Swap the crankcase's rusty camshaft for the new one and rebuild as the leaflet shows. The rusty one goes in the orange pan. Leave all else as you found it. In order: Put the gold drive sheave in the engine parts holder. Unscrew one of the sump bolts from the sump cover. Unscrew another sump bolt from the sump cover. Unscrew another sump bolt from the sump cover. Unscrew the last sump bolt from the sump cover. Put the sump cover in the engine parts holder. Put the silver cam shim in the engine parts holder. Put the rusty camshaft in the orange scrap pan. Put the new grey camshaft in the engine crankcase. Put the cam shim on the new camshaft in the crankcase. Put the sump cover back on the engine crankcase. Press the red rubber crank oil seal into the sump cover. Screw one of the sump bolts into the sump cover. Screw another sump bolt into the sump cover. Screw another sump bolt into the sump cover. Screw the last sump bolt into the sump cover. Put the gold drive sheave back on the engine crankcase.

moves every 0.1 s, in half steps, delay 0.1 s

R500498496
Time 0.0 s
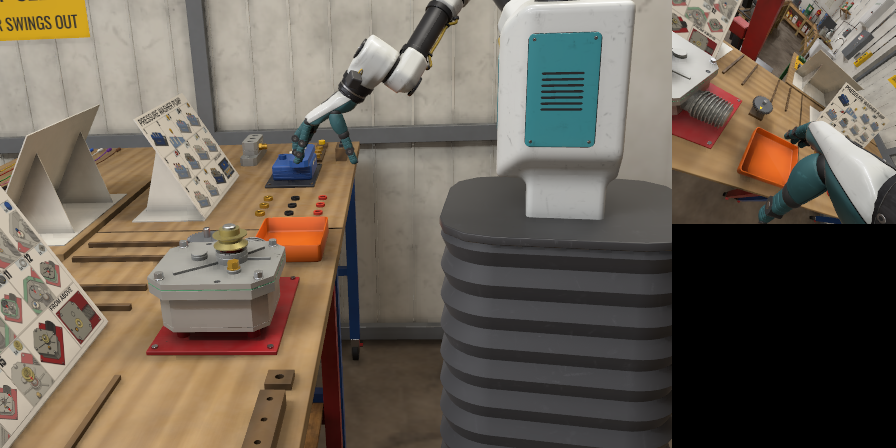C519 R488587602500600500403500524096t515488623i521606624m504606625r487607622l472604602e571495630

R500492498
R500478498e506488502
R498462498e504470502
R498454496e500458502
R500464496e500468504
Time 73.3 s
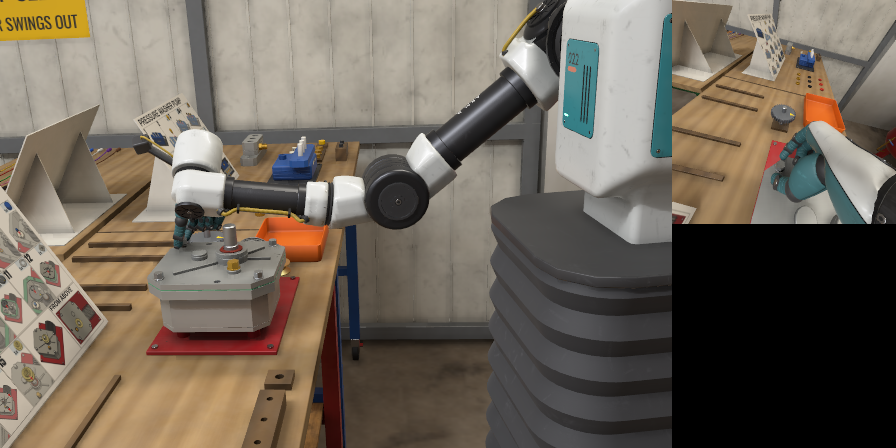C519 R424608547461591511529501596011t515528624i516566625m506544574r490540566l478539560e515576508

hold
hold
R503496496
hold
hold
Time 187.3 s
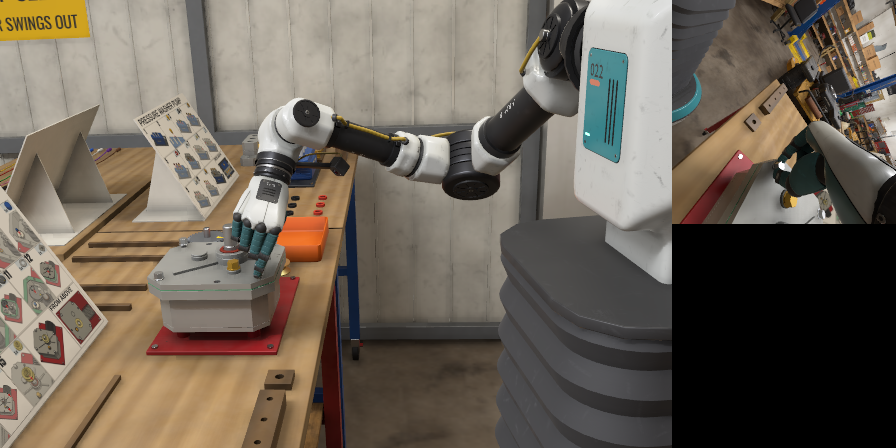C519 R462607509471596499503500400000t515536624i516558626m506544563r490541556l478541551e551577538

R502498499500490500500
R501498497
hold
hold
hold
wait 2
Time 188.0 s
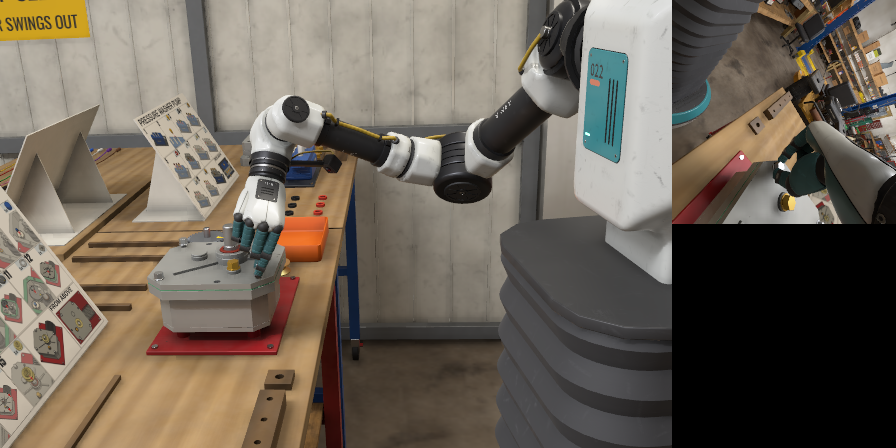C519 R462607509471596497511500401001t515536624i516558626m507545562r490543556l478542550e547578535

hold
R501498497500498500500t501509497i501492497
R501498497500494500500t501500500i500499500
R499498498499492498500t500498500i500502500
R499496498500492500500t500496500i499504500
R501486497501498502500t500494500i499507500m500500502r500499502l500499501
R501472497502506504500i499506500m500497504r500497503l501498505
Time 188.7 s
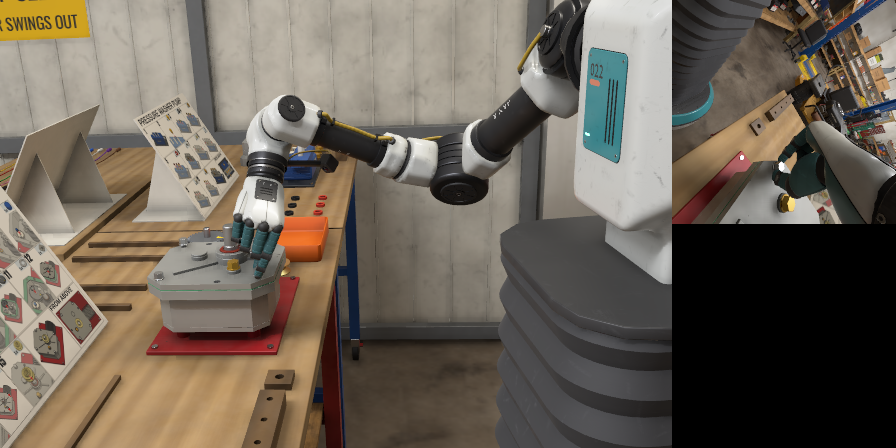C519 R462607508472596495515499401005t515533624i516560626m507545562r490543556l478542550e545578534

R495458498503524505500t500497500i500503500m500499505r500498506l500499504
R488454497503542507500m500499508r500499504l500500504
R476466496504562509500l501499504
R468482493503574507500m500500505r500500502
R461494492504582503500r500500502l501499503
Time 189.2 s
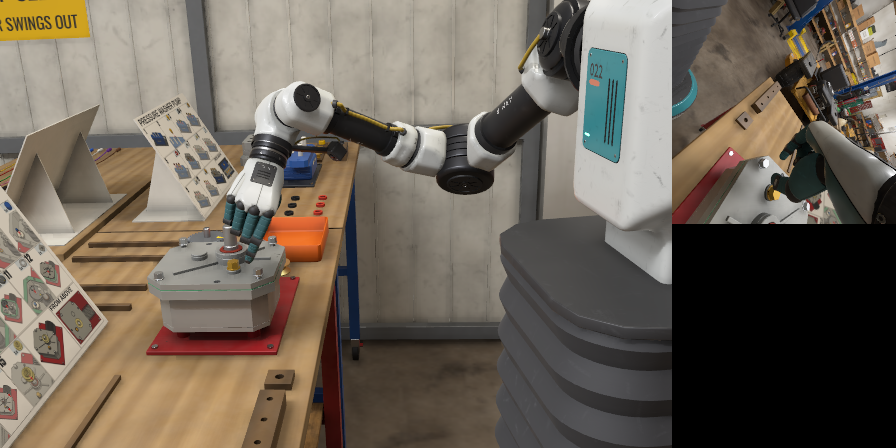C519 R459600509468594505490502401011t515528624i515566626m507543571r490540561l478540556e549575539

R457496494502584499500m500500502r500500502l500500502
R456496497498586496500r500500502
R454496498495586494500r500500502
R455498499488584490500r500500502
R456498501484584490500
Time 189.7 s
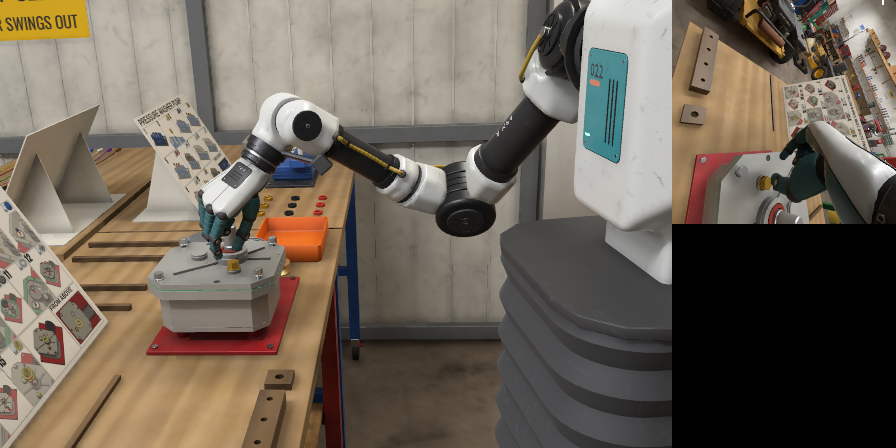C519 R450599509480595524428502430011t515528624i515566626m507543574r490540565l479539559e544589520

R458498505479584493500
R460496504475584494500
R461496506470586497500
R461496506467586501500
R462498505467586505500
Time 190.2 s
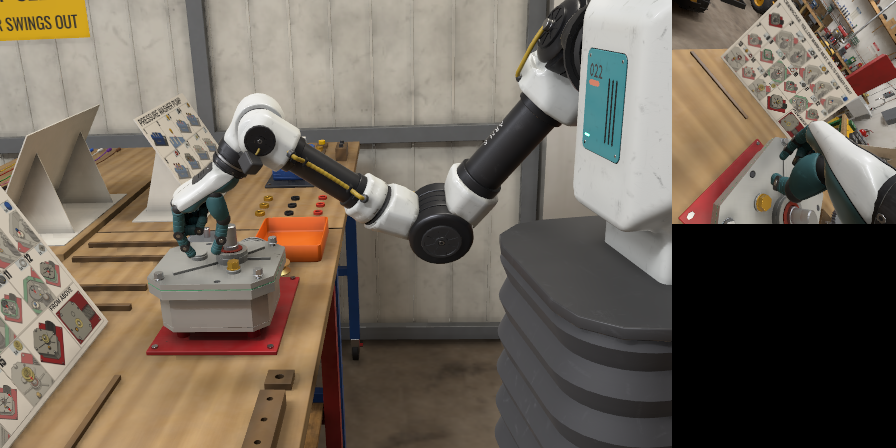C519 R440599510500599510400501493011t515528624i515566626m507543574r490540566l479539560e532590503

R464498504469584509500
R466498503471584514500
R466496503473584518500
R468498502477584520500
R469498500483582519500
